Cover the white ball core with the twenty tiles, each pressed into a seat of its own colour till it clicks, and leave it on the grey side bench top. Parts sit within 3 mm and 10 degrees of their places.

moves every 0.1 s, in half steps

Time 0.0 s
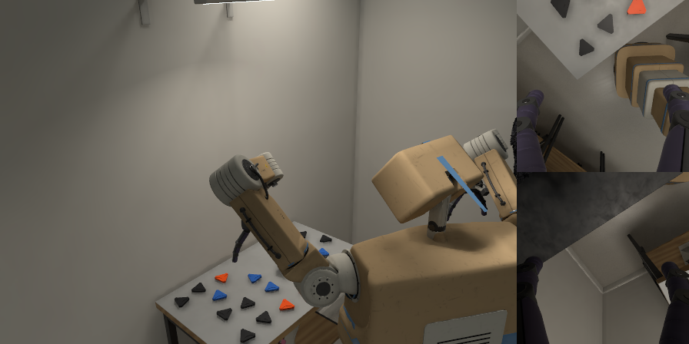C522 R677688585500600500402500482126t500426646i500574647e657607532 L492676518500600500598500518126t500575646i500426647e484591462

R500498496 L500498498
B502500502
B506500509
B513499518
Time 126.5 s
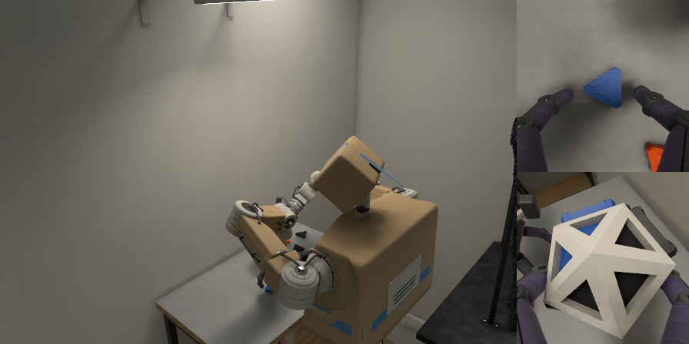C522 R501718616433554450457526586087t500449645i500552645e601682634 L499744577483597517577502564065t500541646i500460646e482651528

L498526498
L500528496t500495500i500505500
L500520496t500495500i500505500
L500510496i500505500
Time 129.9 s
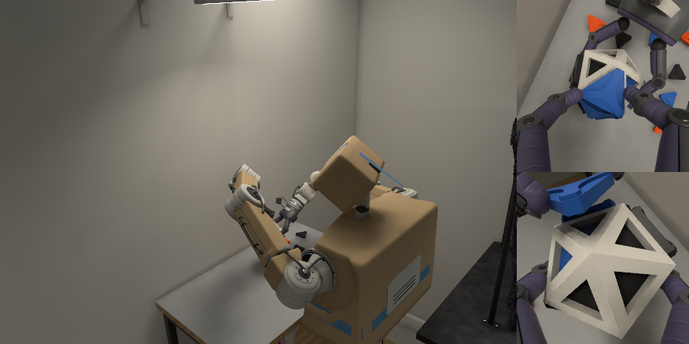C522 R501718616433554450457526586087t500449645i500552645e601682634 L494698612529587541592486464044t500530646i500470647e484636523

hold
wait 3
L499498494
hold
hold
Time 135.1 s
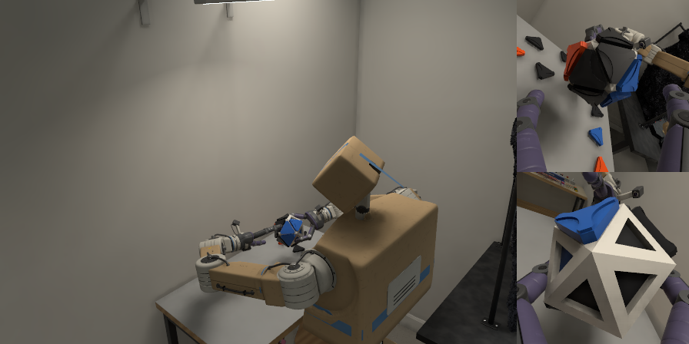C522 R521712614412514455454461580087t500449646i500553645e638692628 L501709601584514552543425450126t500575646i500426647e458681505

L532502518
L551504528500502500500
L563506535500502498500
L557506532
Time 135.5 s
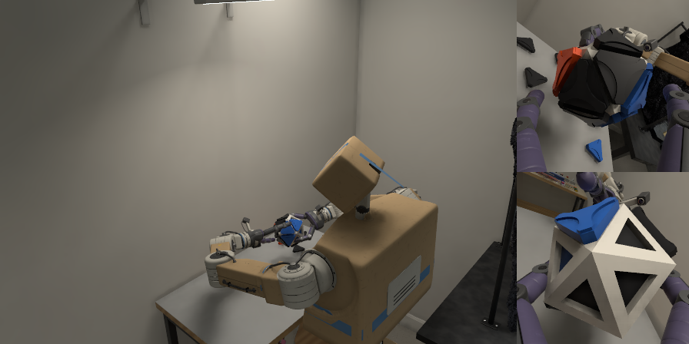C522 R521712614412514455454461580087t500449646i500553645e638692628 L512711608585513551542424449126t500575646i500426647e464683512

L546504525
L532502516
L521500508
L512498501
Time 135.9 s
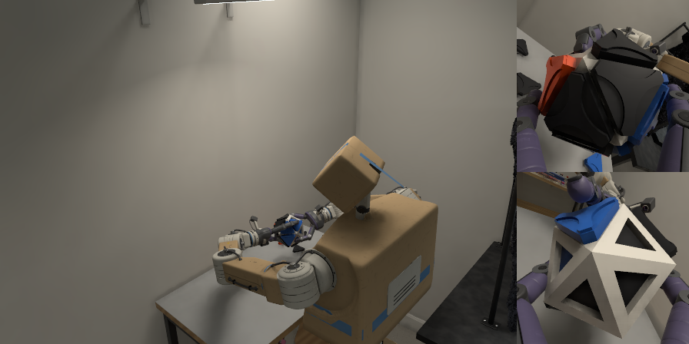C522 R521712614412514455454461580087t500449646i500553645e638692628 L518712612585513551542425449126t500575646i500426647e469684517

hold
hold
hold
L500498496502502498500t500488500
L503498494
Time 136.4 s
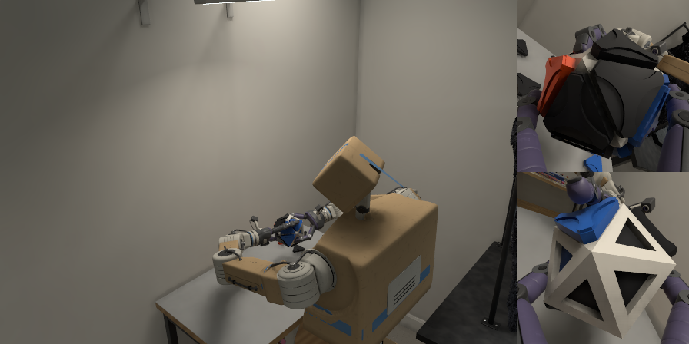C522 R521712614412514455454461580087t500449646i500553645e638692628 L518712612585513551542425449126t500574647i500426647e469684517

L503498494502500498500t500490499
Lt500502501i500508503
Lt500492504i500525507
L500496496t500479505i500543506
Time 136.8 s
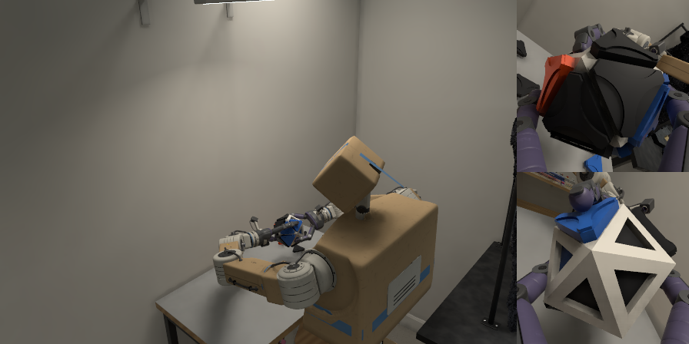C522 R521712613412514455454461580087t500449646i500553645e638692628 L518712612585511551541425448122t500568647i500430648e469685517

Lt500467504i500550503
Lt500466503i500546502
Lt500465503i500543502
Lt500468503
hold
R498496498502500500500t500515500i500471498 Li500545503
Rt500501500i500497500
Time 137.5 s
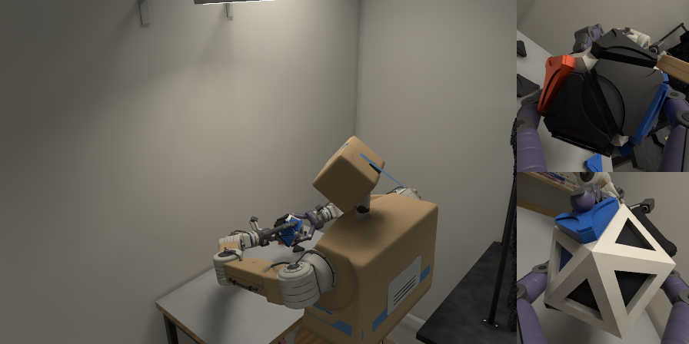C522 R521712614412514455454461580087t500449646i500553645e638692628 L518712612585511551541425448116t500566648i500434648e469685517

Rt500498500i500502500
Rt500497500i500504500
Rt500492501i500509501
R500498496t500479500i500522500
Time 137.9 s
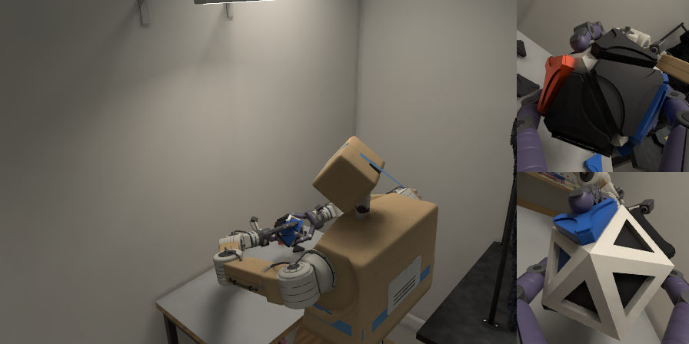C522 R521712614412514455454460579105t500440646i500561646e638692628 L518712612585511551541425448116t500566648i500434648e470685517

Rt500481500i500517500
R500498496t500492500i500509500 Li500544503
Rt500499500i500500501
hold
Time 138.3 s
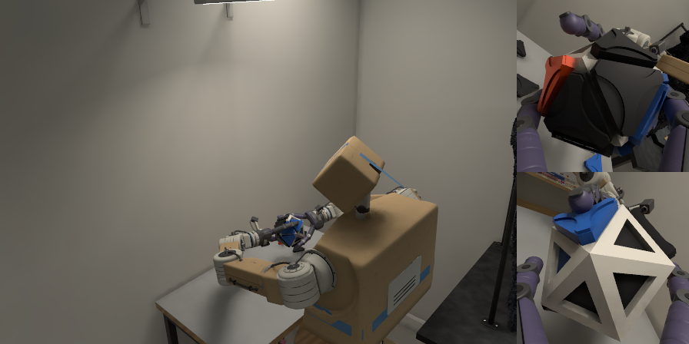C522 R521712614412514455454460579126t500426646i500575646e638692628 L518712612585511551541425448116t500566648i500434648e470685517

Lt500468503
L500496496
hold
R504496498
R514496504
R529492511
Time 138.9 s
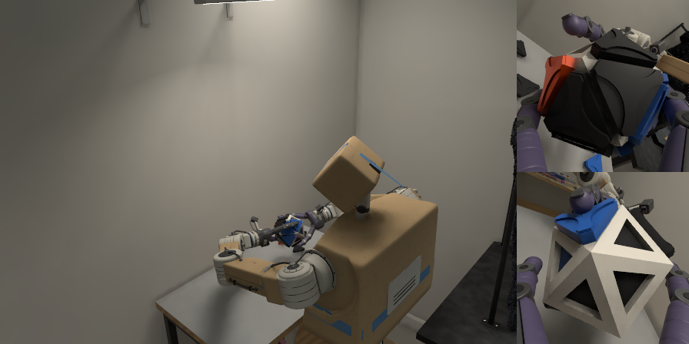C522 R522712614412514455454460579126t500425646i500574647e639692628 L518712612585511551541425448116t500566648i500434648e470685517

R546490519
R563488527
R571486530
R561486527
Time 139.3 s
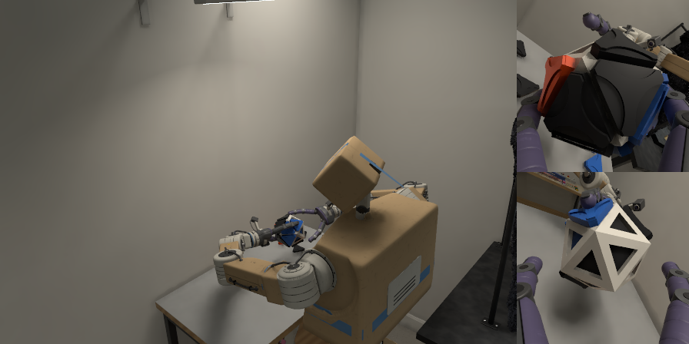C522 R534710620411514456454460579126t500425646i500574647e649685626 L518712612585511551541425448116t500566648i500434648e470685517

R542490517
R519494506
hold
hold
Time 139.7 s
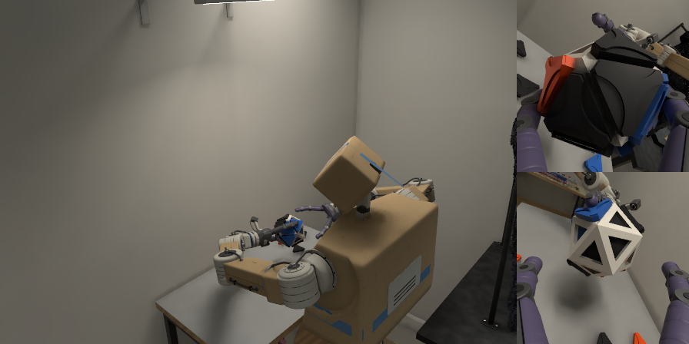C522 R540709623412514455454460579126t500425646i500574647e652682625 L518712612585511551541425448116t500566648i500434648e470685517

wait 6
Li500543503
hold
hold
hold
hold
hold
R519498508502500498500t500506501i500494500 L493498491494500501500
R534500518507500495500t500513500i500488500 L483502486487500505500
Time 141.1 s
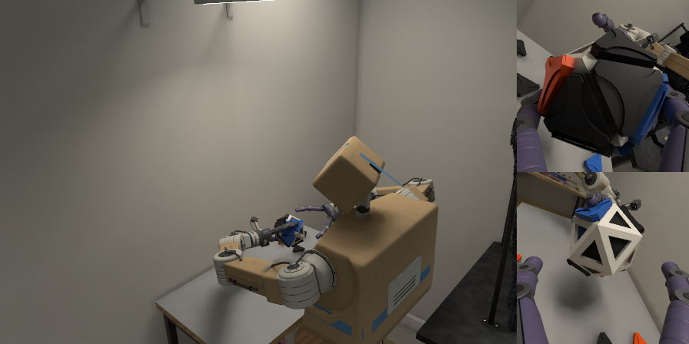C522 R541710624412515455454460579126t500427646i500572647e653681625 L518712612585512551541424449116t500566648i500434648e469685517

R541504515517498488500t500512500i500489500 L476504483483498508500
R538508502526496481500t500509499i500490499 L474504483481498508500
R536510488531494477500t500506500i500490500 L479504486483498506500
R530512479533494475500t500505500i500489500 L485502488487498505500
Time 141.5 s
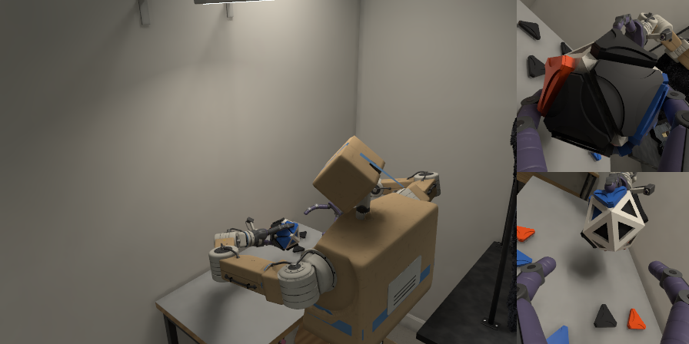C522 R548712626414529457448455573102t500440646i500559647e657673624 L513714610584521550545421459116t500566648i500434648e466680515

R525516473533492475500t500505500i500488500
R521516470531490475500t500506500i500489500 L496496496
R518516468531490475500t500507500i500491500
R516518468529490477500t500508500i500495500 L500496496
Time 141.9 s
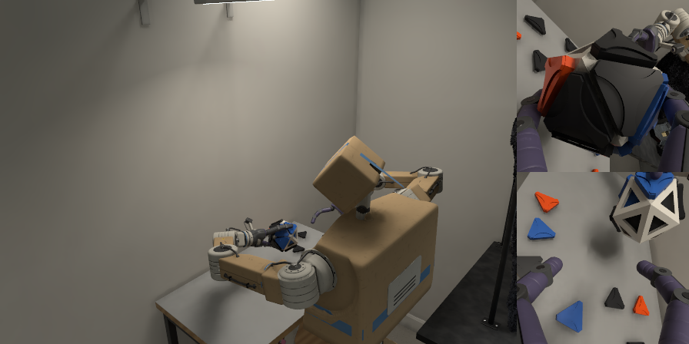C522 R554717620425554463435449556079t500449646i500544647e658670623 L512715609583525550546420462116t500566648i500434648e466679515

R514520465529488475500t500508500i500497500
R512520465529486475500t500497500
R510520467527486475500t500504500i500486498 Lt500467503
R510522467527486473500t500502500i500499500
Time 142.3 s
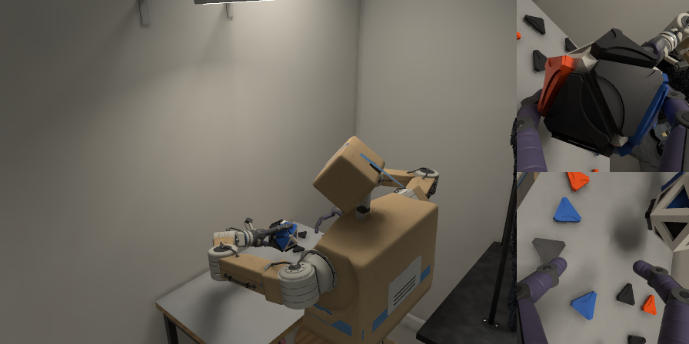C522 R557722614439573470422451539070t500452646i500539647e654672626 L512715609583525550546420462116t500566648i500434648e466679515

R508522467525486473500t500505500e434520533
R506522466525484473500t500503500i500501500e422512536 Li500543503
R505524468525484473500i500503500e414502535
R503526470525484473500e404492534
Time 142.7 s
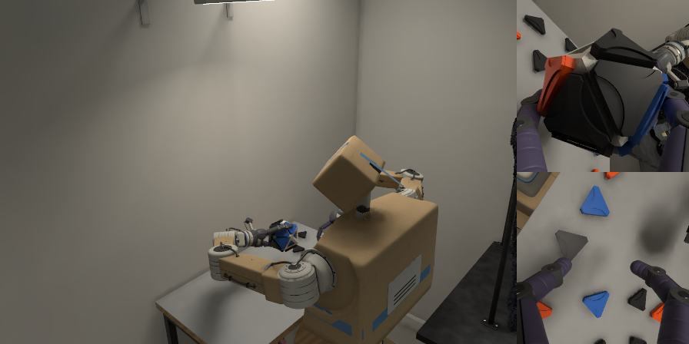C522 R559728608457588479410461522064t500458646i500538646e639674633 L512715609583525549546420462116t500566648i500434648e466679515

R503528472523482472500e400474529
R503530472521482470500e399460523
R503530474519482470500e396454515
R503532476519482470500e391454506
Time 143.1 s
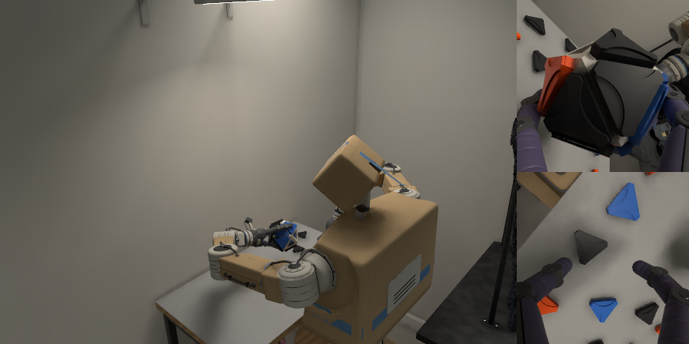C522 R560735603478597489403478505066t500458646i500541647e619667637 L512714609583525550546420462116t500566648i500434648e466679515

R502530482517484472500e398464497
R499528488515486475500e406470492
R501526492510490481500e433484491 Li500542503
R503522492507492489500e457498491
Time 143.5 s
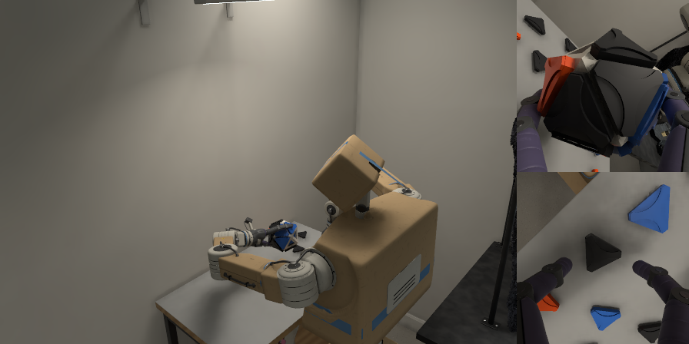C522 R560741602494600498400494494066t500458646i500541647e600661636 L512714609583525549546420462116t500566648i500434648e466679515

R501512494505496494500e474504495
Re488498497 Lt500467503i500543503
hold
hold
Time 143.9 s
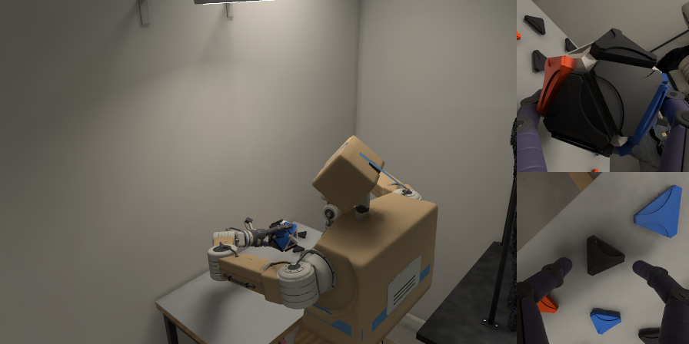C522 R560744601498600501400498491066t500458646i500541647e597661635 L512714609583525550546420462116t500566648i500434648e466679515

hold
hold
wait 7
R496512498498502500500t500505500i500495500e498504500
R494526499e496506498
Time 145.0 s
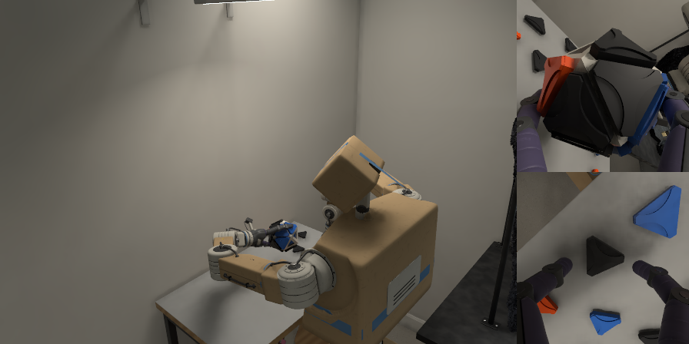C522 R560744601498600500400498492065t500458646i500541647e597661635 L512715609583525550546420462116t500566648i500433648e466679515

R496528500t500505500i500495500e492506499
R498518498t500505500i500495500e492502499
R500508496t500505500i500495500e496502500
Rt500505500i500495500e500500500
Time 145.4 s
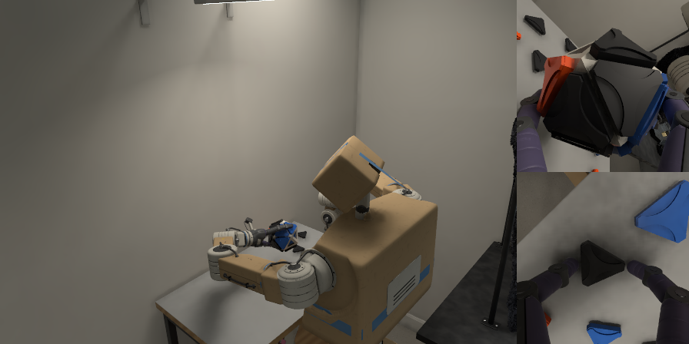C522 R559750601498600500400498492052t500465646i500535647e596662635 L512715609583525550546420462116t500566648i500433648e466679515

Rt500505500i500495500
Rt500505500i500495500
Rt500502499i500497499 Li500542503
Rt500505498i500491498
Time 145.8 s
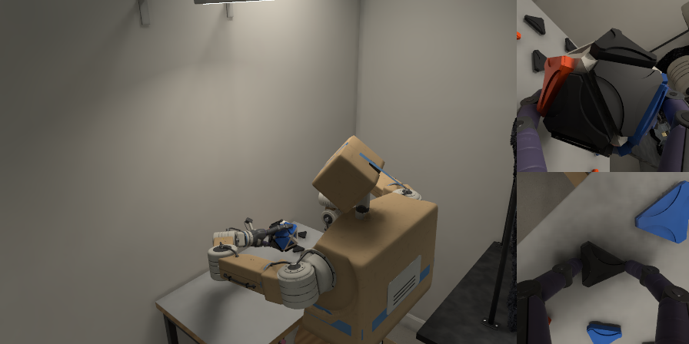C522 R559750601498600500400498492045t500469646i500532647e596662635 L512715609583525550546420462116t500566648i500433648e466679515

Rt500508498i500486497
Rt500509498i500486497 Lt500467503
R498482498t500510498e502484500 Li500543503e504500504
R498462500e502458498
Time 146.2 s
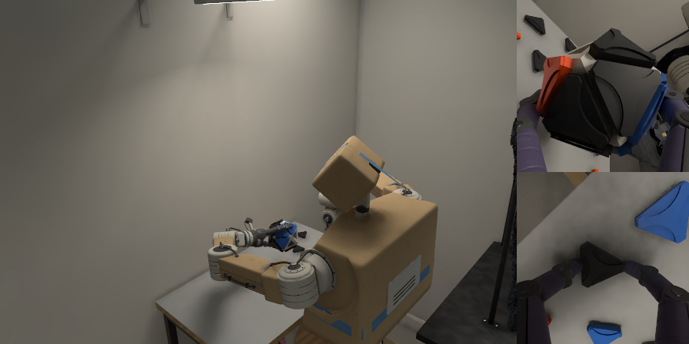C522 R559749601498600500400498492044t500470646i500530647e596660635 L512715609583525549546420462116t500565648i500433648e466679515

R494436503496492504500e521428496
R487414509491482509500i500486497e547422497
R478400516488474515500e563438497
R472392521488468517500e563454497
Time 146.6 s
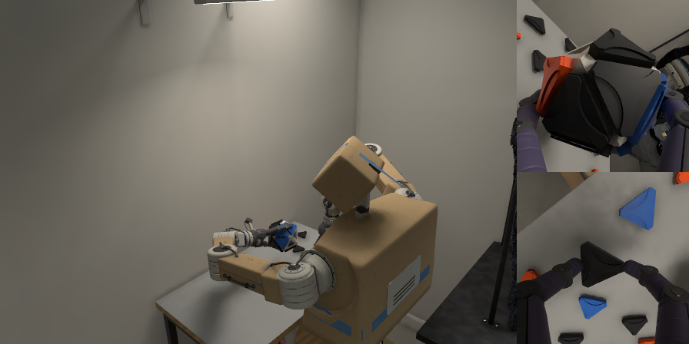C522 R557736603494600496401493484043t500470646i500530647e604646634 L512715609583525549546420462116t500565648i500433648e466679515

R465394526488468517500e549462493
R461396528488468519500
R455400529490468519500
R450404531492468519500e503468488
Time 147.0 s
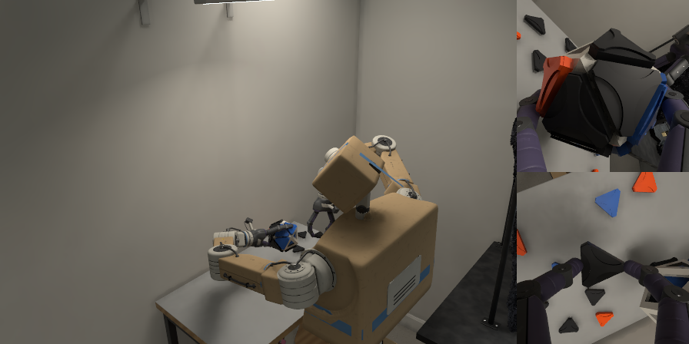C522 R549714609483597484410478463043t500470646i500530647e613639633 L512715609583525549546420462116t500565648i500433648e466679515

R442410532492470521500e490460483
R436412533493470523500e478460481
R430428529496472522500e460472484
R425446522496474522500e447484486
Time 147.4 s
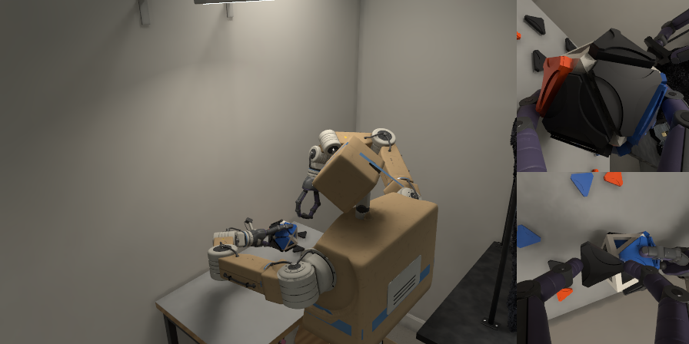C522 R534694616472592472427461445043t500470646i500530647e610631629 L512715609583525550546420462116t500565648i500433648e466679515

R430480510496478520500 Li500544504
R442512498498482516500
R459528489499490512500
R477526487 Lt500468503
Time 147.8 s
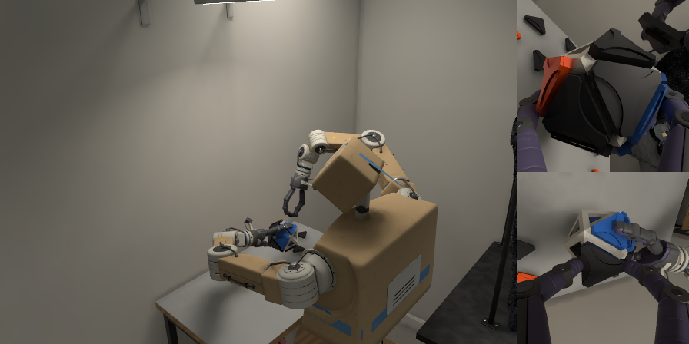C522 R522694617466588466439452437043t500470646i500530647e601633629 L512715609583525549546420462116t500565648i500433648e466679515

R491516489502500502500 Lt500468502
hold
hold
hold
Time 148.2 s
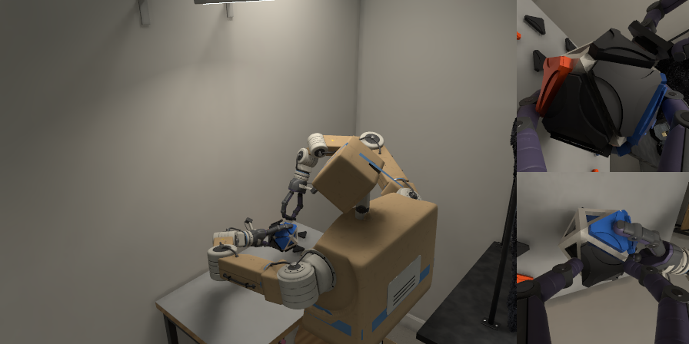C522 R520696616465587466440452437043t500470646i500530647e601634629 L512715609583525550546420462116t500565648i500432648e466679515

hold
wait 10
R501506494498500504500
R501514494497498506500
R499516494497498506500
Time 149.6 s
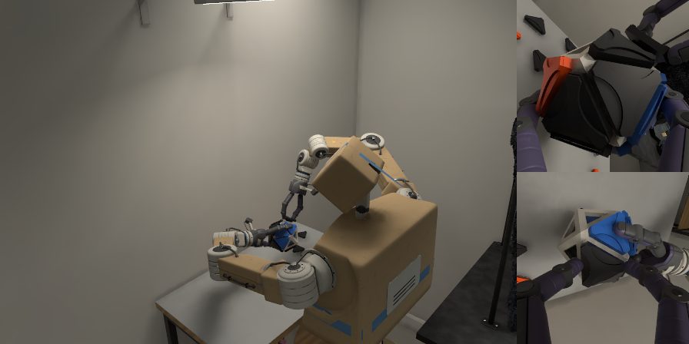C522 R520698616464587465441450437043t500470646i500530647e602636630 L512715609583525550546420462116t500565648i500432648e466679515

R497514492
R495510491498500502500
R495510491498500504500
R497510492495500506500
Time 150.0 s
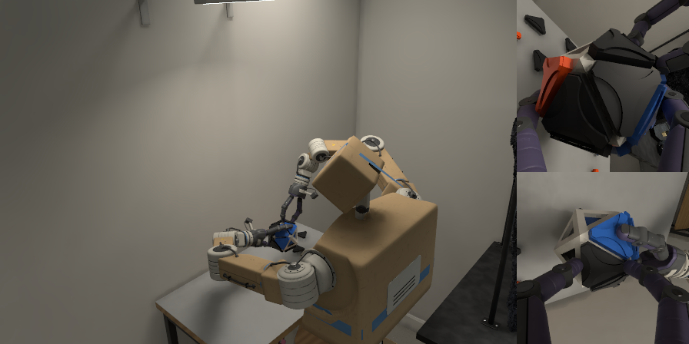C522 R519701615462585463443447438043t500470646i500530647e602639631 L512715609583525550546420463116t500564648i500432648e466679515

R497512492495500506500
R497510492496500504500 Li500546504
Lt500470502
R501496494502500498500 Li500547504
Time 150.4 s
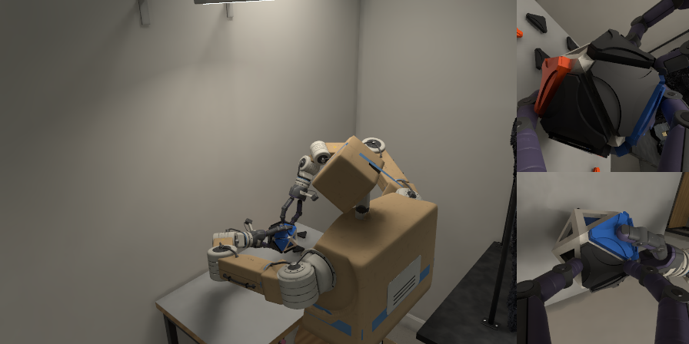C522 R519702615460583461444444439043t500470646i500530646e604641633 L511716609583525549546420463116t500563648i500431647e465679515

R504488496505500494500
R504488496
R500494496502500498500
hold
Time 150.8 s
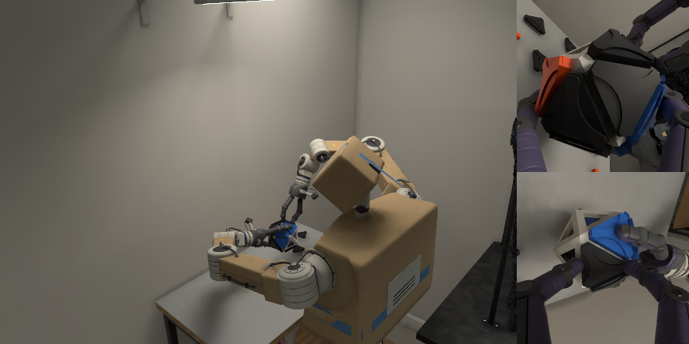C522 R519701615461584463442447438043t500470646i500530647e603639632 L512715609583525549546420462116t500564648i500432647e466679515

hold
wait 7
R502494498t500505499i500492498
R504488498t500501500i500499500
R514472504t500498500i500502500
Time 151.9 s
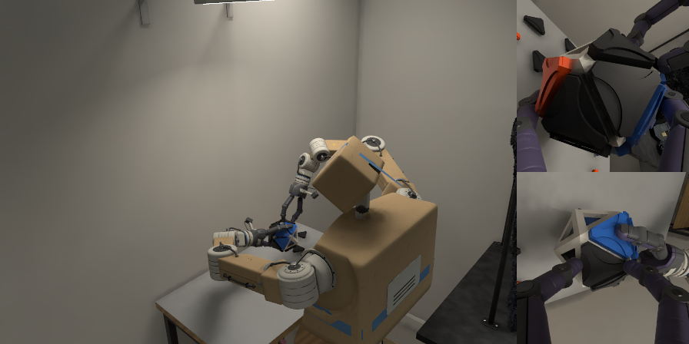C522 R520700615462585463442447438044t500470646i500530647e603639632 L512715609583525549546420462116t500564648i500432647e466679515

R526460501504496498500t500496500i500504500
R547464479513490495500t500490500i500510500
R564480451519484490500t500490500i500510500
R564514431523480488500i500507500 L501494494492498495500
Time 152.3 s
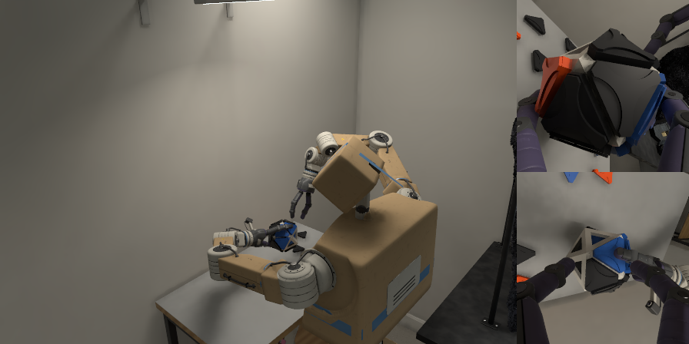C522 R530695610467589469446455429062t500460646i500539647e609634630 L512715609583525549546419463116t500564648i500432647e466679515

R555546423524478486500 L499494494485496490500
R544568424522478486500 L495496493477492485500
R538578430520478486500 L493496491472490481500
R531584437520478486500e440508493 L493494491468490478500
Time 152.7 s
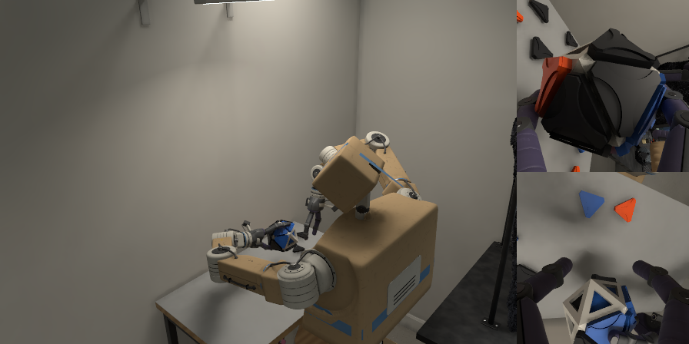C522 R540710596480596480455473415066t500459646i500541647e606634630 L511714608583523550537409481116t500564648i500432647e465680514

R526590443520476486500e425512490 L495494491468492478500i500547504
R522594450520476486500e413522486 L495494491468492478500
R517598458518478484500e403534481 L495494491468492478500
R511594469516480486500e406540474 L495496491470492481500
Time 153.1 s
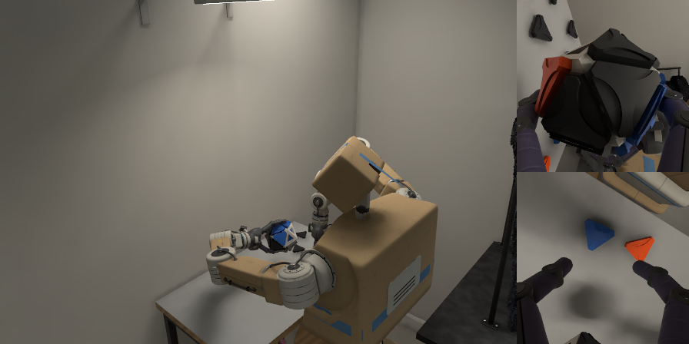C522 R544728588492599490466488407066t500459646i500541647e588638627 L510714607584522550524403502116t500564648i500432647e465681514

R508584479515482488500e418546475 L497494492475492485500
R505564487511486491500e442542482 L499494494481494488500
R503542492507492495500e465532488 L501496494487498491500
R502522496e485514494 L502496496492500495500
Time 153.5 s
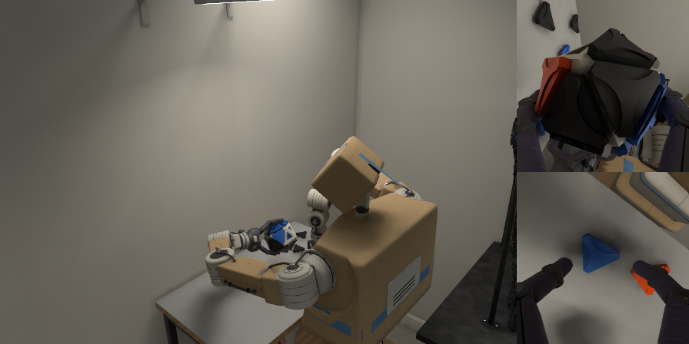C522 R545743585500600498476498403066t500458646i500541647e575646622 L509714606584521550514403518116t500564648i500432647e465682513

Re496508500
hold
hold
hold
hold
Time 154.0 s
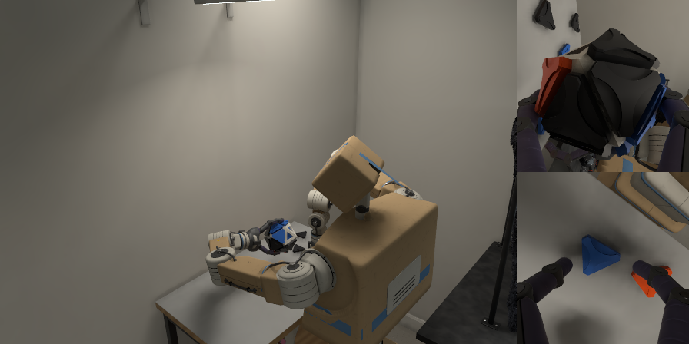C522 R545744585500600498476498403066t500458646i500541647e574647622 L509714607584521550514403518116t500564648i500432647e465682514

R500496500
hold
hold
R502498498
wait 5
Li500548503
hold
hold
Lt500471502
hold
hold
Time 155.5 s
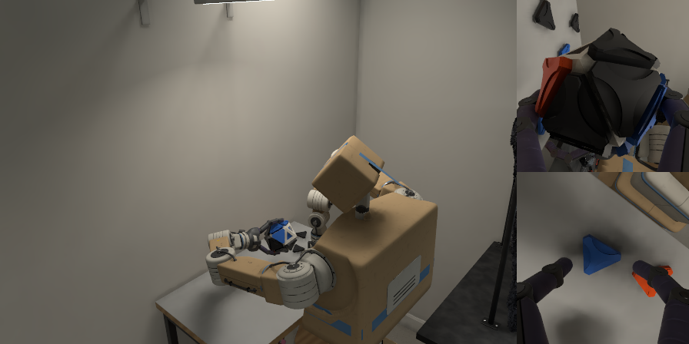C522 R545744585499600498476498403066t500458646i500541647e575647623 L509714607584521550514403518115t500564648i500432647e465682514

Lt500470502
R500506498t500505500i500495500
R500520500
R500528500t500505500i500495500
R502524498t500505500i500495500
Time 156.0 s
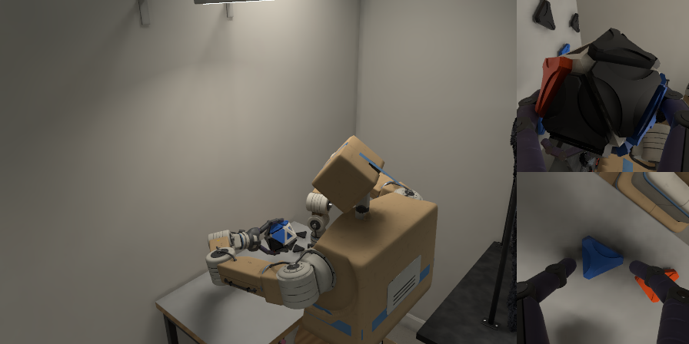C522 R545748586500600498476498403057t500463646i500537647e574650623 L509714607584521550514403518115t500564648i500432647e465682514

R502514498t500505500i500495500
Rt500505500i500495500
Rt500505500i500495500
Rt500505500i500495500
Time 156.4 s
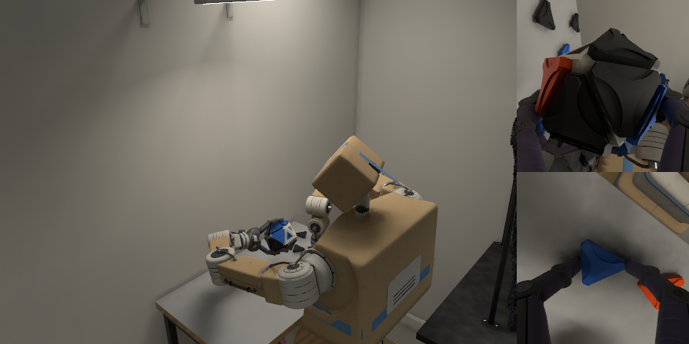C522 R545750586500600498476498403045t500469646i500532647e573652623 L509714607584521550514403518115t500564648i500432647e465682514

Rt500501500i500497500
Rt500504499i500492498
Rt500507498i500487497
Rt500509498i500486497
R500492498t500510498i500486497 L502496496498498498500
R500476498 L501496494492496495500
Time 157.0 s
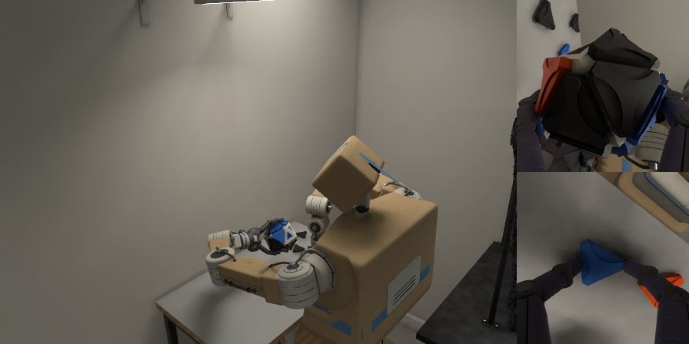C522 R545749586499600498476498403043t500470646i500530647e573652623 L509714607584521550513403519115t500564648i500432647e465682514

R500454498502498502500 L499494494485496490500
R498428498504498504500 L499494492478494483500
R494410499505496509500e527428493 L499494492470492481500
R490404501507496511500 L495494491470492481500
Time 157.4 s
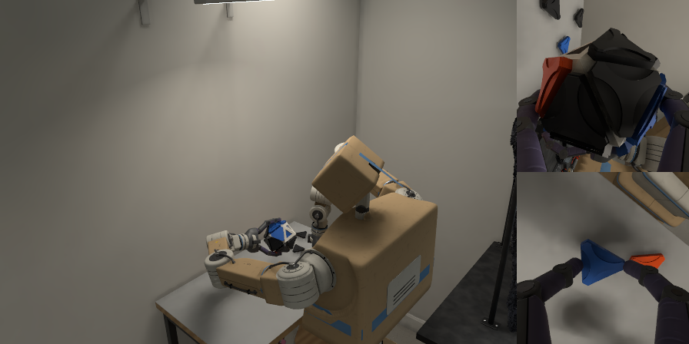C522 R544734586494600500478499402043t500470646i500530647e577641622 L508714606584520551500407537115t500564648i500432647e465683513

R485398504507496513500 L495494491468494478500
R481398506507496513500 L497494492468494478500
R477402508507496513500 L499494494470494481500
R471402511509496513500 L497496494470492481500
